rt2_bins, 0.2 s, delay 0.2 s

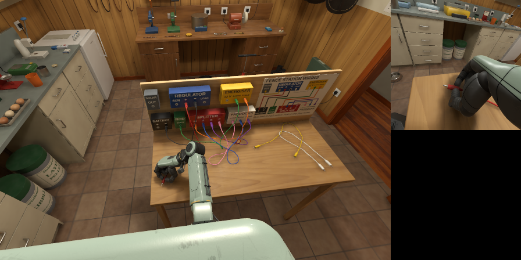R -71 501 11, -23 -33 -92, -83 55 0, 0, tips 22 40 128, 25 67 130, 8 53 81, -13 49 73. Base. Head 83 48. Camera 39 78 847, 8 66 -74, 99 -12 0

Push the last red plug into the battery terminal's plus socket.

0 128 128 129 128 128 128 255 128 128 128 128 128 128 128 128 128 128 128 127 128 128 128 128 128
